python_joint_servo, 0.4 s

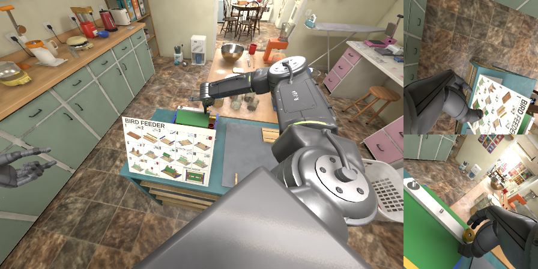R joints 94 55 -122 86 52 -57 94, 586 -404 168, -1 0 -100, 74 -67 -1, 42, tips 13 12 105, 20 67 106, 5 66 105, -8 34 56, -18 33 50. L joints 118 66 -118 109 117 -59 135, 504 202 356, 22 -89 -40, 2 -41 91, 25, tips 13 -13 105, 13 -66 106, 6 -37 62, -8 -34 56, -18 -33 50. Torso joints 885. Base. Head -35 52. Camera 116 -43 688, 50 -35 -79, -57 -82 0
right.servo_j([1.645, 0.964, -2.136, 1.508, 0.908, -0.992, 1.642])
right.gripper.move(0.042)
right.move_thumb(0.013, 0.012, 0.105)
right.move_index(0.020, 0.067, 0.106)
right.move_middle(0.005, 0.066, 0.105)
right.move_ring(-0.008, 0.034, 0.056)
right.move_little(-0.018, 0.033, 0.050)
left.servo_j([2.053, 1.145, -2.065, 1.894, 2.038, -1.025, 2.352])
left.gripper.move(0.025)
left.move_thumb(0.013, -0.013, 0.105)
left.move_index(0.013, -0.066, 0.106)
left.move_middle(0.006, -0.037, 0.062)
left.move_ring(-0.008, -0.034, 0.056)
left.move_little(-0.018, -0.033, 0.050)
torso.move(0.885)
base.move(0.000, 0.000, 0.000)
head.move(-0.611, 0.906)

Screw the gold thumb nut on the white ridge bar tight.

right.servo_j([1.664, 1.099, -2.150, 1.451, 1.349, -0.490, 0.510])
right.gripper.move(0.043)
right.move_middle(0.005, 0.067, 0.105)
right.move_little(-0.017, 0.033, 0.050)
left.servo_j([2.058, 1.143, -2.062, 1.890, 2.043, -1.034, 2.354])
left.move_middle(0.005, -0.037, 0.062)
left.move_ring(-0.008, -0.034, 0.055)
torso.move(0.881)
head.move(-0.608, 0.907)
